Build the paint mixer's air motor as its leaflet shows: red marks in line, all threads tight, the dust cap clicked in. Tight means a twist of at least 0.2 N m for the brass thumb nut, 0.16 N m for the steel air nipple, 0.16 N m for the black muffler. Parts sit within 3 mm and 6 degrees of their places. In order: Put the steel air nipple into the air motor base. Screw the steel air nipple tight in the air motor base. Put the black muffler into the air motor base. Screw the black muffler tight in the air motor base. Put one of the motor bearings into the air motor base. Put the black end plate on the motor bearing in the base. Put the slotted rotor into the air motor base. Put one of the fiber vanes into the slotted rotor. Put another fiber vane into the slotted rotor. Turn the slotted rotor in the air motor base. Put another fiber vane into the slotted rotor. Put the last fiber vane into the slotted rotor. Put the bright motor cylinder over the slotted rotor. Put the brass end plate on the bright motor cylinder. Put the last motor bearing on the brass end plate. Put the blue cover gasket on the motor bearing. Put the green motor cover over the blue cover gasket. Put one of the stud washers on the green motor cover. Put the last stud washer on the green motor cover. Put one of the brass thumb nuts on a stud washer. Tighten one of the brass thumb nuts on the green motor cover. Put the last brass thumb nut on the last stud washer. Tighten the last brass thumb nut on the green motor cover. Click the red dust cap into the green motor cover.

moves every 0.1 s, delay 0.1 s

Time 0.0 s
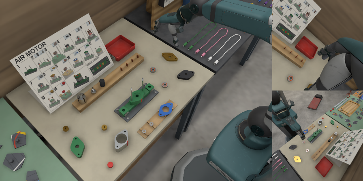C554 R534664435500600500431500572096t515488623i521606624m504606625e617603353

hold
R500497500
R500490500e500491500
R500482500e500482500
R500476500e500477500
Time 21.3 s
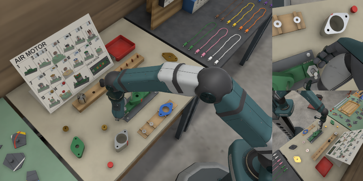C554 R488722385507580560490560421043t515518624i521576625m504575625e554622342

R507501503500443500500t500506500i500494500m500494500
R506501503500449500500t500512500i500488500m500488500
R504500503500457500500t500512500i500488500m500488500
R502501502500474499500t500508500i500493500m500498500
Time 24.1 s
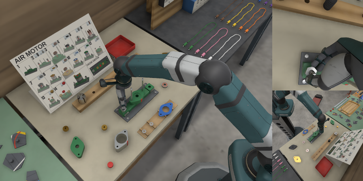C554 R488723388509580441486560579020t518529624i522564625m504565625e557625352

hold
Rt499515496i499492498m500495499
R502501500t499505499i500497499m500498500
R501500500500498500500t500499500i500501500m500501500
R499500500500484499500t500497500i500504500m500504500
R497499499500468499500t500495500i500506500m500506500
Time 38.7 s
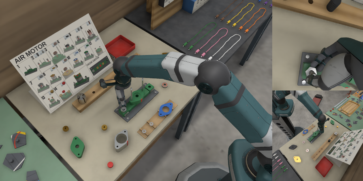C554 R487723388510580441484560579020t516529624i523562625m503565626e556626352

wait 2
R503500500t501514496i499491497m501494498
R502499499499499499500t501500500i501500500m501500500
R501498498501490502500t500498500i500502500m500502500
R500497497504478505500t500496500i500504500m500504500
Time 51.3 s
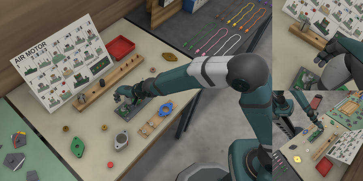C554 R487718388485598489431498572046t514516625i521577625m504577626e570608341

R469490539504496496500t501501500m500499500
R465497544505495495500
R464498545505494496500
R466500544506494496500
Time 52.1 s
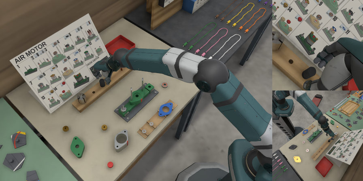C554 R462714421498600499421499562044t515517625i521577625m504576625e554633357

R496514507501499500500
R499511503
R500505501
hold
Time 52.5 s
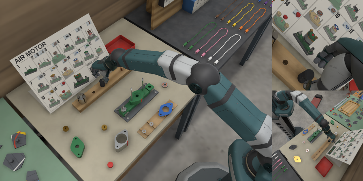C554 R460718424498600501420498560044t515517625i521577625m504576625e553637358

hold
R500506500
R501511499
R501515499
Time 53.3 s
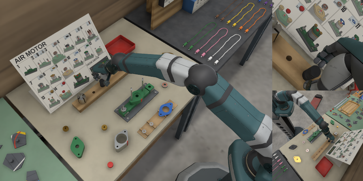C554 R461724424498600501420498561044t515517625i521577625m504576625e552639359

hold
Rt500505500i500495500m500495500
hold
Rt500505500i500495500m500495500
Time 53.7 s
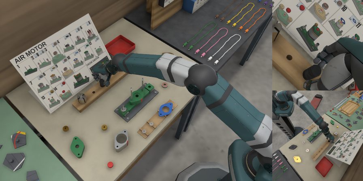C554 R461724424498600501420498561040t515519625i521574625m504574626e552639359

Rt500505500i500495500m500495500
Rt500504500i500495500m500495500
Rt500505500i500495500m500495500
Rt500505500i500495500m500495500
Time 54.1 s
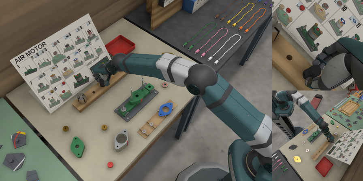C554 R461724424498600501420498561028t515524625i521568625m504568626e552639359

Rt500505500i500495500m500495500
Rt500505500i500495500m500495500
Rt499500500i501500500m500494500
R500498500t500505498i500497499m500498499
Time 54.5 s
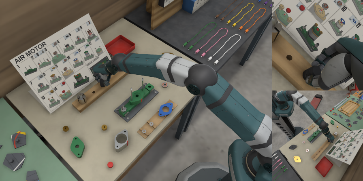C554 R461724424498600501420498561021t516528625i521564626m504563626e552639359

R499495500t501513496i500492497m500497498
R499491500t501520494i499489496m500496497
R500489500t501515496i499491498m500496498
R500491500i499491498
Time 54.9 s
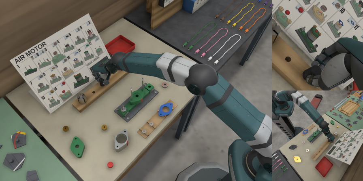C554 R461722424498600501420498561019t515529624i521563625m504563625e552638359

Rm500495498
Ri500490497
R500500500t501515496
hold
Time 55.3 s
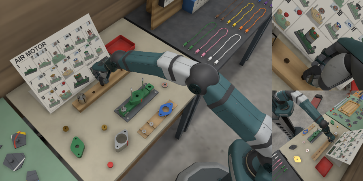C554 R461720424498600501420498561019t515529624i521564626m504563625e553637359

R506496500500500500500t502516495i499490496
R516489499500501500500i499489496
R530482498500503500500t502517495
R543479497499504500500m501494498
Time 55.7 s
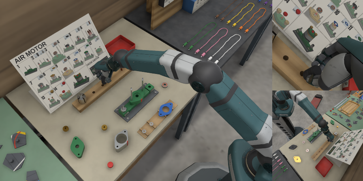C554 R465717423498600501421498561018t515530624i521564625m504563625e555634358

R551479497499505499500t502518494i499488496
R555479497499506499500t502519494i499487496
R555480497499506499500m500493497
R555481497499507499500
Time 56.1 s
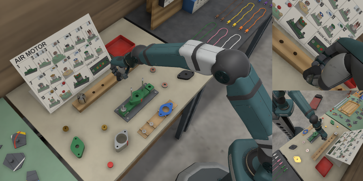C554 R485709422498600501426498567018t515530624i521564625m504563625e567618354

R555485497499507499500
R555491497499507499500
R551503497499507499500
R543518497499506499500
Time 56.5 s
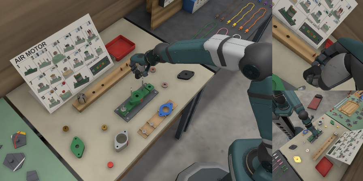C554 R507704420498600500433498574018t515530624i521564625m504563625e580606348

R531526499499504499500
R520523500499503499500
R512516500
R507512501500501500500
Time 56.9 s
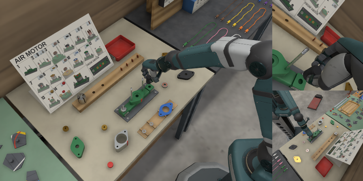C554 R519713419499600499437500578018t515530624i521564625m504563625e584604348

R504512501
R501513501
R500510501
R500505501
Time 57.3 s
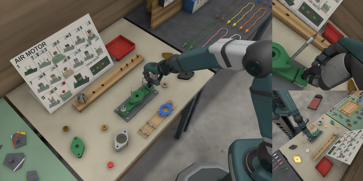C554 R520718419499600499438500578018t515530624i521564625m504563625e583605350

hold
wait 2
R499501499
R499502499
R499503499
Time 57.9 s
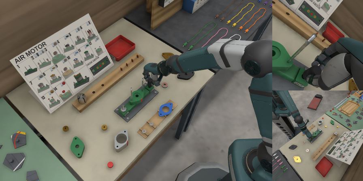C554 R520719419499600499438500578018t515530624i521564625m504563625e582606350

R499504499
R499505499
R500505500500501501500
R500503501498506504500
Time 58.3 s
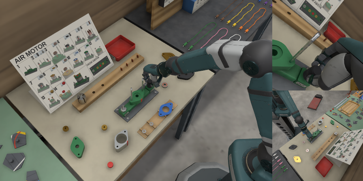C554 R519720419498600499437500578018t515530624i521564625m504563625e582606351

R501502501495512507500
R501501502493516509500
R501501502494516510500
R501501502495516511500
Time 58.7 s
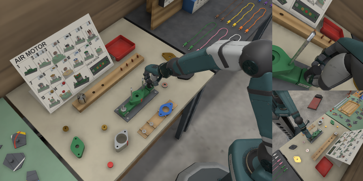C554 R519721419488599493452500588018t515529624i521563625m504562625e582607352

R502500501495516512500
R502500501496516512500
R502500501496514511500
R501500500498509507500m501495499
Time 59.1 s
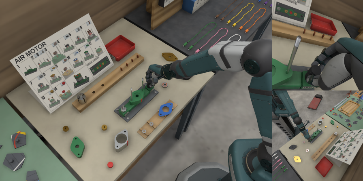C554 R519721420472596492470500595018t515529624i521563625m504562624e583606351

hold
hold
R499499500t502515496i500491497m500496499
R499499500500499499500t501505499i500497499m500499500
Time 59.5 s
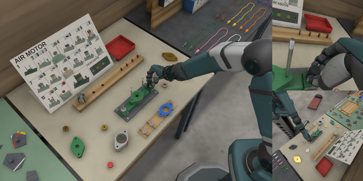C554 R519721420466594492477500597018t515529624i521563625m504562625e583606351

R497499501498492490500t500499500i500501500m500501500
R494499502495482480500t500497500i499503500m500503500
R493501502494473473500t500496500i500505500m500505500
R493502501493467472500t500490499i500512500m500513500
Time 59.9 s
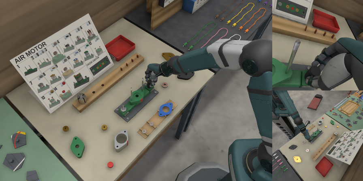C554 R519721420486598484462510592024t515526625i521565625m504564625e582607352

R493502500493464474500t500490499i500510500m500511500
R494502499492463476500t500493500
R495503498489462477500t500499500i500502500
R495504498487461479500
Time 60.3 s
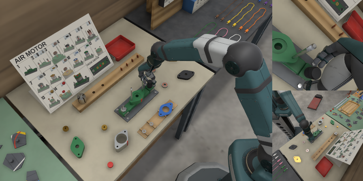C554 R519722420531592478430538561044t515516624i521575625m504575625e575615358

R496504497489458483500m500500501
R498503496492456489500t500507500i500494500m500495501
R500502495495458494500t500503500i500499500m500500501
R501501495498463498500t500511499i500493499m500497499
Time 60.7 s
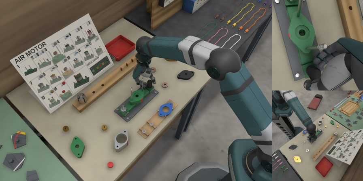C554 R518722419559580495420559508038t515520624i521573625m504574626e566626364

R500501497500477500500t500499500i500495500m500494500
R500500500500494500500m500494500
R499500503500515500500i500497500m500495500
R499500506500533500500t500504499m500499499
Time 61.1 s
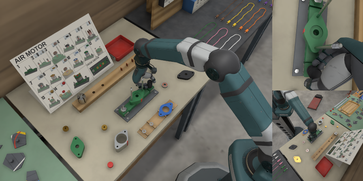C554 R518723419560580509421560488033t516521624i521568625m504569626e565626363

R500499507500548500500t501515497i500493498m500497498
R502500507500556500500t501522495i500489497m500495498
R503500507500559500500
R504500507500559500500t502519496m500495499
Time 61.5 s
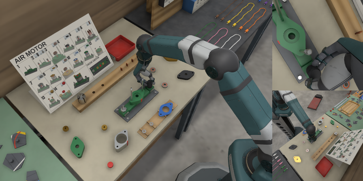C554 R518723420552580469431560541029t515523624i522567625m504567624e566629366

R505500506500559500500
R506500505500560500500t503521495i499488497m500494499
R507500503500560500500t503524493i499487496m501494498
R507500502500560500500t504527492i499486496m501493498
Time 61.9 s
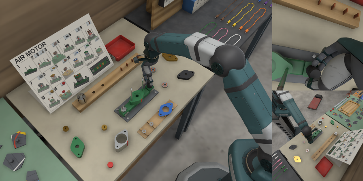C554 R519723421511580441485560578028t515523624i522566625m504567625e570626367

R507500500500559500500
R507501499499559500500
R506501498499559500500
R505501496499560500500
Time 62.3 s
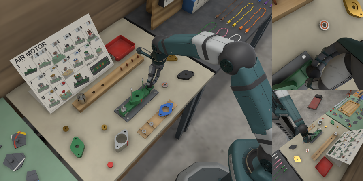C554 R520723421463580453548560564028t515522625i522565625m504566625e574620364

R504500495499560500500t505526492i498488496
R503500494499560500500t505525493i498489496m500494498
R501500494499559500500
R500500494500558500500t505523494
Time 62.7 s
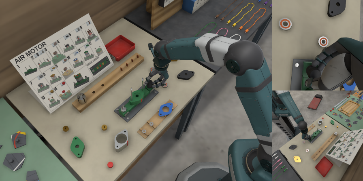C554 R521723420440580496579560506028t515523625i521565625m503566625e576615360

R500500495500553500500
R499500496500543500500t505524493
R500500498500526500500
hold
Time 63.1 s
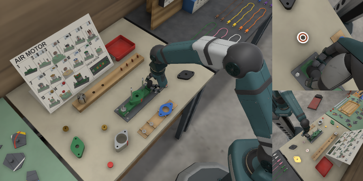C554 R520723419451580535566560454028t515523624i520566625m503567625e575614357

Rt505526492i500487496
hold
Rt504520495i500490497m501495498
R502499501t501507499i500497499m500498499
R502499501501497501500t500499500i500501500m500501500
R503498503501484501500t500497500i500503500m500503500
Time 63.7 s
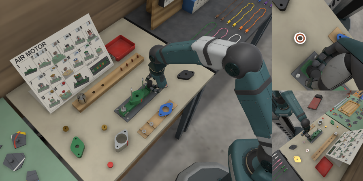C554 R521723419452580536564560452029t515522625i521566625m503567625e574614356

R503498504500467500500t501495500i500506500m500506500
R502499506500452500500t501495499i500508500m500508500
R499500506500444500500t500497500
R498500507500441500500t500499500i500504501m501503501
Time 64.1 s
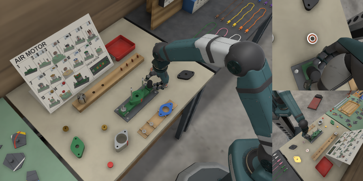C554 R521722420440580509579560489041t515517624i521573625m503574625e576614358

R498500506500441500500t500501500m501501500
R496501507500441501500m501500500
R495500506500441501500
R493500504500440501500
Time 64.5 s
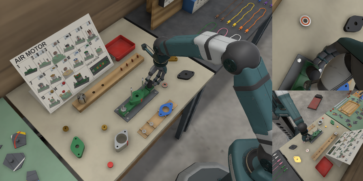C554 R520722421454580461561560551043t515518624i521575626m504575625e576617362

R493500502500440500500
R492500501500440500500
R492500500500440501500
R493500498500441501500
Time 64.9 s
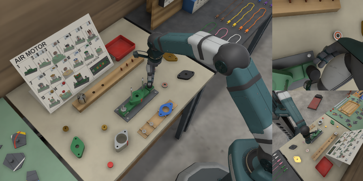C554 R519722421499579439502561579043t515518624i521575626m504575625e572624366

R494500496500441501500
R494501495500441500500
R494500494500440500500
R497501493500440500500
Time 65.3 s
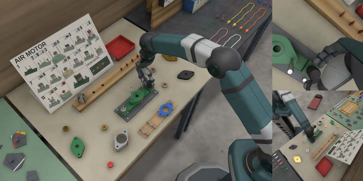C554 R518722420544580459442560554043t515518624i521575626m504575625e568628367

R499500492500442500500t500506500i500494500m500494500
R500501493500448500500t500511500m500490500
R500501495500456500500i500494500m500495500
R501501497500474500500t500499500i500494500m500495500
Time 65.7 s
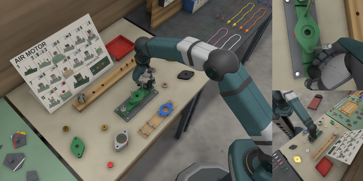C554 R518723419560580502420560498032t516522625i521570626m504569625e565627364

R501500499500493500500t499505499i500496499m500499499
R500501503500515500500t500515496i500491497m500495498
R501501506500533500500t501523493i500487495m500493497
R501501507500547500500
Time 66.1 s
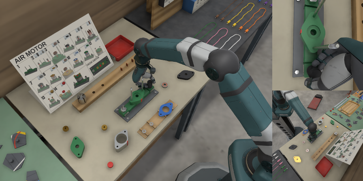C554 R518723419560580503420560497029t516523624i521566625m504569625e565627363

R502501508499556500500t501524493i499487496m501491497
R503501508499559500500t501524493i499486496
R505500508499560500500
R506500506500560500500
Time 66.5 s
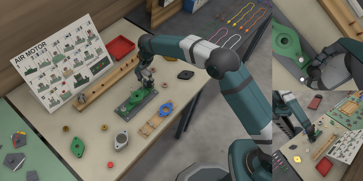C554 R518723420545580460440560553028t516524624i522566625m504568625e567628366

R507500505499560500500
R508501503499560500500
R508501502499560500500
R509501500499560500500
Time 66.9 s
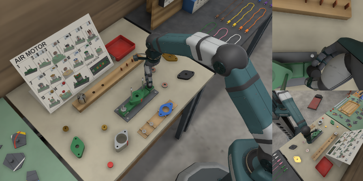C554 R519723421499580440501560580028t516524624i522565625m504568625e571625366

R508501499499560500500
R508501497499560500500
R507501496499560500500t502526492i498488496m500493498
R505501495499560500500
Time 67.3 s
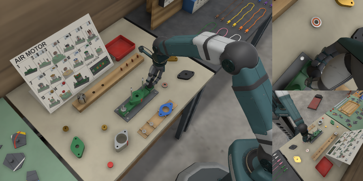C554 R520723421454580461560560553028t516523624i522565625m504568624e575619363

R504501494499560500500
R503501493499559500500
R501501493499559500500
R500500493499553500500
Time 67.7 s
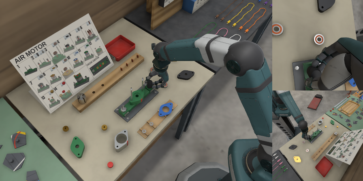C554 R521723420440579508579561490028t515523624i521565625m503568624e576615359

R499500495499544500500
R500500497500526500500
R500500499500510500500
Rt504526492
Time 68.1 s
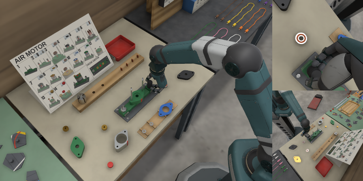C554 R521723420452580536564560452028t515523624i521565625m503568625e574614357

hold
R501500500501500501500t503520494i499491497m501494498
Rt501507498i500497499m500498499
R502499500501497501500t500499500i500501500m500501500
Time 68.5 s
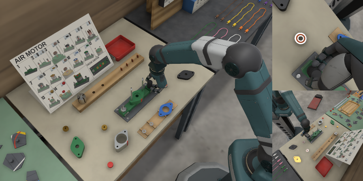C554 R521723420452580536564560452028t515523624i521565625m503568625e574614357

R502499502501483501500t500497500i500503500m500503500
R502499504500467500500t500495500i500506500m500506500
R501498505500453500500t500495500i500508501m500506501
R499499507500445500500t500497500
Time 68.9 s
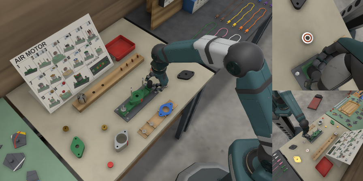C554 R521723420443580520575560473036t515519624i521570625m503572625e575614357

R499499508500441500500t500499500m501502500
R498500507500440500500t500501500m501501500
R497500506500440501500i500501500
R495500505501441501500
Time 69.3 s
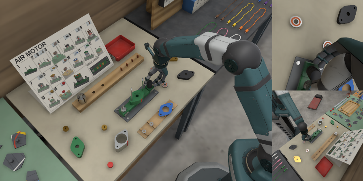C554 R520722421447580471571560537042t515518624i521574626m504575625e576617361

R494500503500441501500
R493500502500440500500
R492500501500440500500
R492500499500441500500
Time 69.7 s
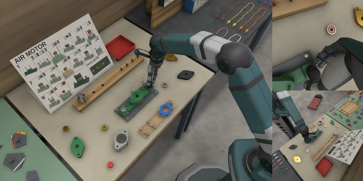C554 R519722421486580441519561577042t515518624i521575626m504575625e573622365

R493500497500441500500
R493500497500440501500
R494500496500440500500
R495500495500441500500
